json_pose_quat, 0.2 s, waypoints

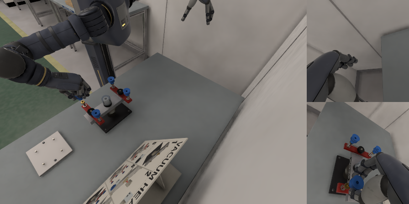R 138 -551 170, 0 0 -100, 73 69 0, 19, tips 16 29 124, 23 64 125, 6 62 125, -10 43 56, -22 42 51. L 523 -84 312, 0 0 -100, -100 0 0, 96, tips 15 12 123, 21 -106 124, 4 -106 125, -13 -107 122, -28 -104 102. Base. Camera 487 -830 587, -12 61 -78, 97 23 3
{"right": {"position": [0.138, -0.551, 0.170], "rotation": [0.001, -0.395, -0.919, 0.002], "gripper": 0.019, "thumb": [0.016, 0.029, 0.124], "index": [0.023, 0.064, 0.125], "middle": [0.006, 0.062, 0.125], "ring": [-0.010, 0.043, 0.056], "little": [-0.022, 0.042, 0.051]}, "left": {"position": [0.523, -0.084, 0.312], "rotation": [0.000, 0.707, -0.707, 0.000], "gripper": 0.096, "thumb": [0.015, 0.012, 0.123], "index": [0.021, -0.106, 0.124], "middle": [0.004, -0.106, 0.125], "ring": [-0.013, -0.107, 0.122], "little": [-0.028, -0.104, 0.102]}, "base": [0.000, 0.000, 0.000]}

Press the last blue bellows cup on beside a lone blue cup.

{"right": {"position": [0.137, -0.550, 0.165], "gripper": 0.005, "thumb": [0.018, 0.056, 0.114], "index": [0.021, 0.049, 0.120], "middle": [0.006, 0.050, 0.120], "little": [-0.022, 0.042, 0.050]}, "left": {"position": [0.523, -0.084, 0.313]}, "base": [0.000, 0.000, -0.001]}
